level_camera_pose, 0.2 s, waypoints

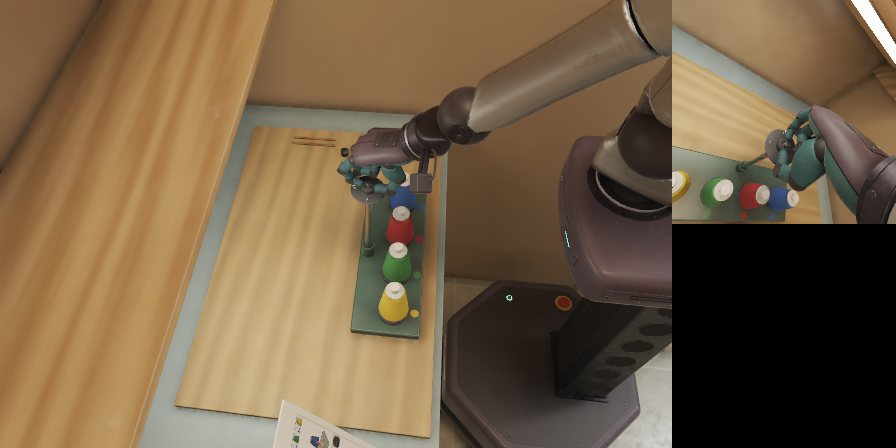R 19 731 550, -8 100 3, -93 -8 35, 7, tips 17 32 106, 18 64 107, 6 45 63, -10 43 56, -22 42 51. Base. Camera 1758, -4 83 55, 100 5 0
R505683388492600503407492535007t500500500i500500500m500500500r500500500l500500500 B500500500

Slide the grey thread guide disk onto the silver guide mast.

R504683388492600503407491535000t501508496i501494497
